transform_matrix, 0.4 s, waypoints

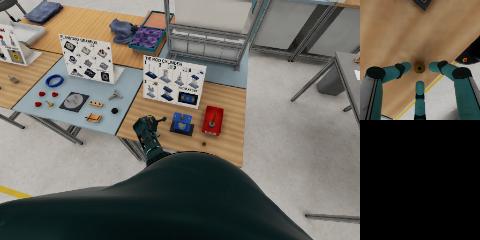R 455 270 842, 0 0 -100, -100 -7 0, 40, tips 0 -28 152, 24 14 153, -24 14 153. Base. Camera 95 14 1720, 48 11 -87, 21 -98 0
matrix: 0.069 -0.998 0.003 0.455 -0.998 -0.069 -0.002 0.270 0.003 -0.002 -1.000 0.842; gripper: 0.040; thumb: 0.000 -0.028 0.152; index: 0.024 0.014 0.153; middle: -0.024 0.014 0.153
base: 0.000 0.000 0.000

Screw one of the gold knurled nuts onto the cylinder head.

matrix: 0.069 -0.998 0.002 0.454 -0.998 -0.069 -0.002 0.271 0.002 -0.002 -1.000 0.836; gripper: 0.033; thumb: 0.000 -0.026 0.152; index: 0.023 0.013 0.153; middle: -0.023 0.013 0.153
